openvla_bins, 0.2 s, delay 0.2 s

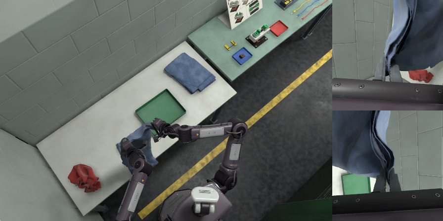R -101 88 1612, -70 -10 71, -42 -74 -52, 7. L -230 179 1566, -40 -32 86, 42 76 49, 7. Base. Camera 2206, 1 -36 -93

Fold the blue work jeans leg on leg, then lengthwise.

121 122 138 129 127 128 12 121 122 138 129 129 128 12 128 128 128
